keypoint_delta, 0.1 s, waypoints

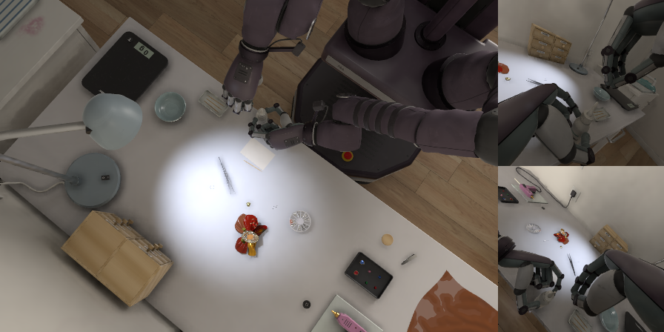R 2 878 332, -1 100 0, -39 -1 -92, 0, tips 16 37 139, 21 45 141, 4 47 140, -12 42 136, -28 45 121. L 30 981 334, -56 47 68, 77 0 64, 16, tips 16 -19 122, 16 -62 124, 7 -38 65, -9 -36 58, -23 -36 51. Camera 1034, 0 98 19, 100 0 0

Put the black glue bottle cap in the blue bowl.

R467500509497500499495500500t500501500i500499500m500499500r500500500 L500499498504498503497498497t500504500i500497499m500501501r500501500l500500500
